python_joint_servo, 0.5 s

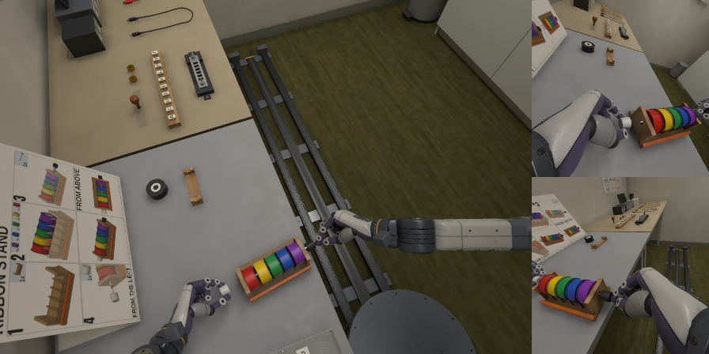R joints 5 5 -54 87 -19 -34 91, 424 153 43, 8 70 -71, 99 -12 0, 0, tips 15 49 122, 24 49 125, 6 49 124, -9 40 60, -21 39 54. L joints 22 55 -48 46 144 -60 -41, 461 421 45, -19 -78 -59, -98 11 17, 5, tips 16 -34 124, 16 -64 125, 7 -45 63, -10 -42 56, -22 -42 51. Torso joints 801. Base. Camera 300 373 814, 41 -24 -88, -56 -82 -4
right.servo_j([0.093, 0.083, -0.950, 1.510, -0.323, -0.596, 1.581])
right.gripper.move(0.000)
right.move_thumb(0.015, 0.049, 0.122)
right.move_index(0.024, 0.049, 0.125)
right.move_middle(0.006, 0.049, 0.124)
right.move_ring(-0.009, 0.040, 0.060)
right.move_little(-0.021, 0.039, 0.054)
left.servo_j([0.381, 0.951, -0.833, 0.803, 2.508, -1.046, -0.720])
left.gripper.move(0.005)
left.move_thumb(0.016, -0.034, 0.124)
left.move_index(0.016, -0.064, 0.125)
left.move_middle(0.007, -0.045, 0.063)
left.move_ring(-0.010, -0.042, 0.056)
left.move_little(-0.022, -0.042, 0.051)
torso.move(0.801)
base.move(0.000, 0.000, 0.000)

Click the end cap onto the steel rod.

right.servo_j([0.094, 0.055, -0.949, 1.486, -0.338, -0.596, 1.580])
right.move_thumb(0.019, 0.075, 0.108)
right.move_index(0.020, 0.036, 0.118)
right.move_middle(0.005, 0.035, 0.116)
right.move_ring(-0.010, 0.042, 0.057)
right.move_little(-0.021, 0.040, 0.052)
left.servo_j([0.382, 0.950, -0.833, 0.800, 2.508, -1.048, -0.721])
left.gripper.move(0.000)
left.move_thumb(0.016, -0.047, 0.120)
left.move_index(0.018, -0.050, 0.121)
left.move_ring(-0.011, -0.042, 0.056)
left.move_little(-0.021, -0.041, 0.052)
